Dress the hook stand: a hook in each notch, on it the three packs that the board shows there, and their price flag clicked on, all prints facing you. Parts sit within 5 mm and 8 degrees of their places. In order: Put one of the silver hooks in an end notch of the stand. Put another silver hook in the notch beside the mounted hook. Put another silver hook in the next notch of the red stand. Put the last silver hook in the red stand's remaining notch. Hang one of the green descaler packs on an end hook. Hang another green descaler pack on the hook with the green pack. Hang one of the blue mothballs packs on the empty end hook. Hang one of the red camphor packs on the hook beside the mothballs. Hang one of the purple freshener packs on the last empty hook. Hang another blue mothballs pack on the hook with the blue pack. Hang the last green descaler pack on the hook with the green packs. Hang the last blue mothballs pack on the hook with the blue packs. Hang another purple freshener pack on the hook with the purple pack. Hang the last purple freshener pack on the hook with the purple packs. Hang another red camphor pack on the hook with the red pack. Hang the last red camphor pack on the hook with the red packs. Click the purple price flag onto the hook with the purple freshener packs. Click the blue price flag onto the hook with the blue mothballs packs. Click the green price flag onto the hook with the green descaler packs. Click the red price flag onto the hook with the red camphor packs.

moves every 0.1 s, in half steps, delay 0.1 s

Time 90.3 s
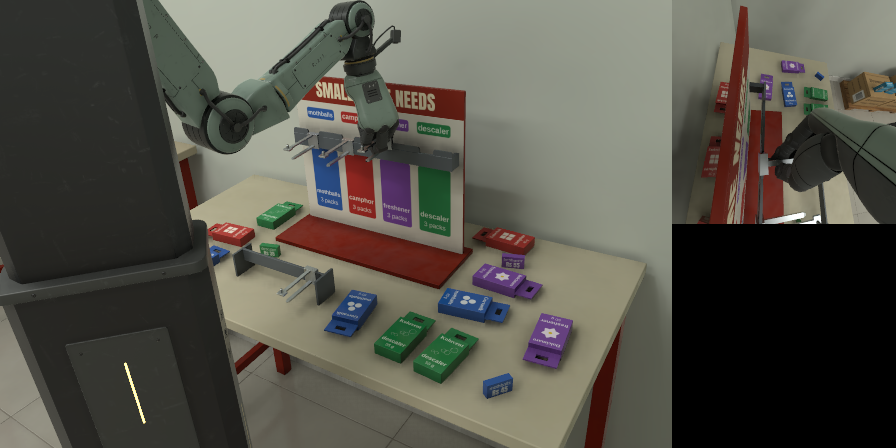C528 R511621567489586549534550420000t519549647i532561650m507560648r486552567e442583507

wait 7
R499500498
R499502498
R499504498
R499508498
R499510498
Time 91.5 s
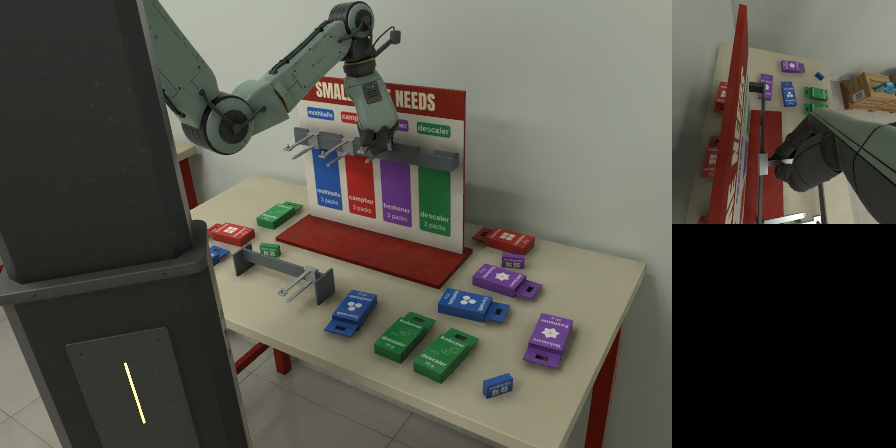C528 R511622567489586549534550420000t519549647i532561650m507560648r486552567e442583507

R499512498
R499510498
R499506498
hold
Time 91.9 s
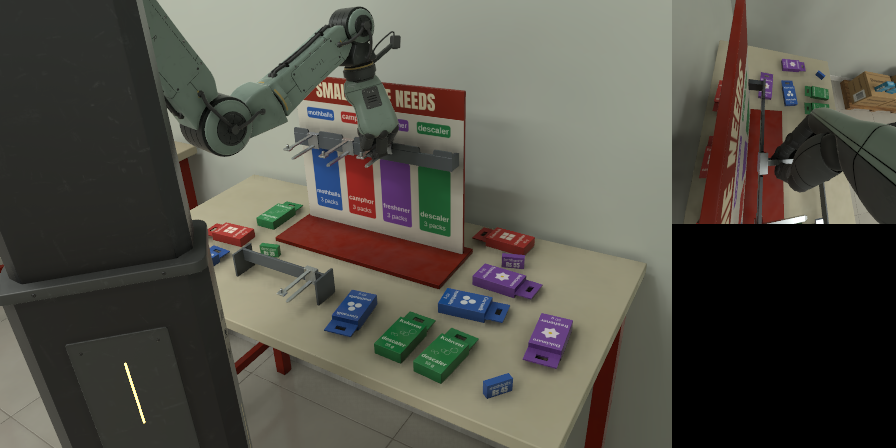C528 R511624567489586549534550420000t519549647i532561650m507560648r486552567e441584507

hold
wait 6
R500502503
R501506504
R500510503
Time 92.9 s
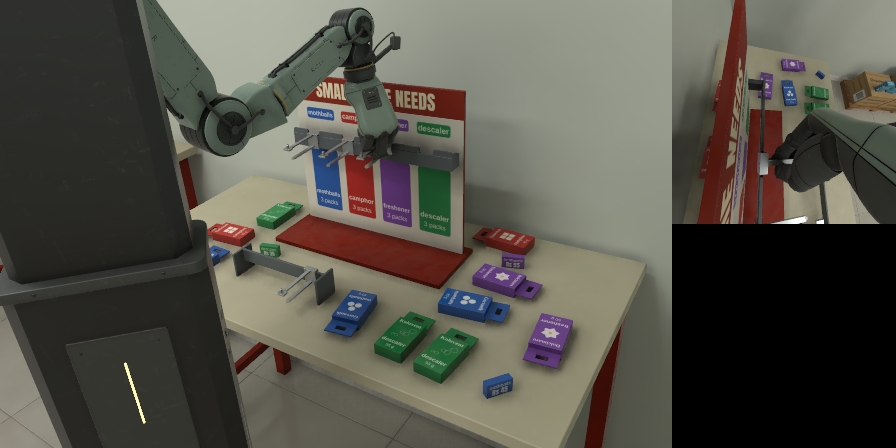C528 R511624567489586549534550420000t519549647i532560650m507560648r486552567e441584507

R498498501
R500498503
hold
hold
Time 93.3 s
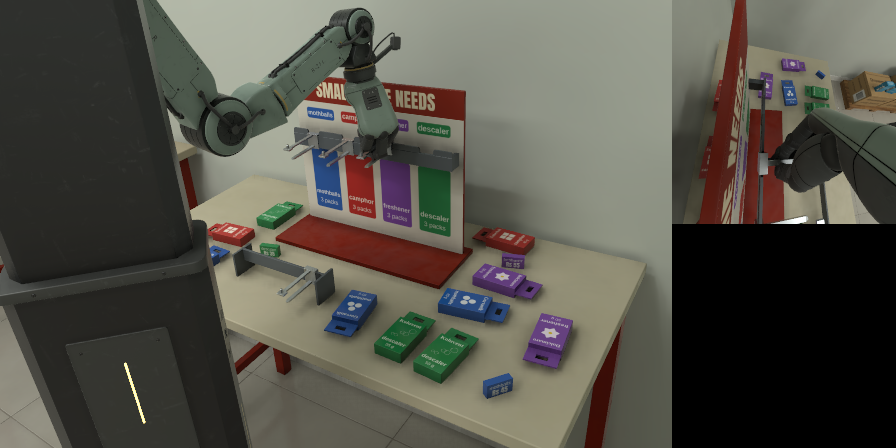C528 R511625567489586549534550420000t519549647i532560650m507560648r486552567e441584507

hold
hold
Rt502506498i499497499
R500498503t500501500i500499500m500499500
